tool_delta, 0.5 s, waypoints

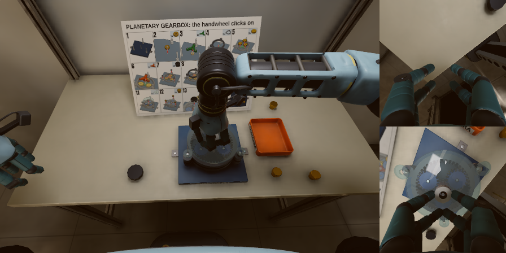R 49 434 256, 1 100 0, 51 -1 -86, 26, tips 18 -20 131, 19 22 131, -19 6 126, -19 -6 126. L -374 403 157, 0 100 0, 77 0 -64, 28, tips 19 22 131, 19 -23 131, -19 -22 131, -19 21 131. Base. Head -1 56. Camera 537, 0 83 56, 100 0 0

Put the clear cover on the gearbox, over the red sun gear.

R500500513500500500485t500513496i500478492m500496498r500504498 L500500500500500500501t500501500i500500500m500500500r500500500 B500500500
